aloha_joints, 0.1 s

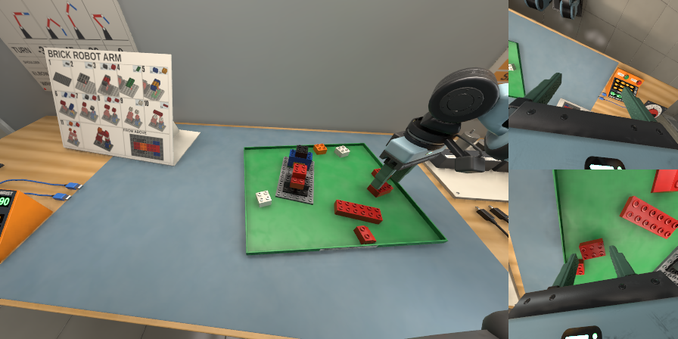R joints 134 68 -89 110 95 -95 27, 490 -364 49, 1 1 -100, -26 97 0, 57. L joints 50 136 20 110 -35 100 -151, 334 350 319, 0 0 -100, 0 100 0, 110. Torso joints 248. Base. Head -5 45. Camera 242 -7 367, 70 -6 -71, -9 -100 0
[0.864, 2.370, 0.352, 1.918, -0.607, 1.751, -2.643, 1.00, 2.340, 1.184, -1.561, 1.920, 1.662, -1.666, 0.479, 0.52, 0.248, 0.000, 0.000, 0.000, -0.091, 0.790]

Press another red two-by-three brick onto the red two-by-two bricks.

[0.864, 2.370, 0.352, 1.918, -0.607, 1.751, -2.643, 1.00, 2.327, 1.185, -1.564, 1.919, 1.652, -1.654, 0.476, 0.52, 0.248, 0.000, 0.000, 0.000, -0.091, 0.789]
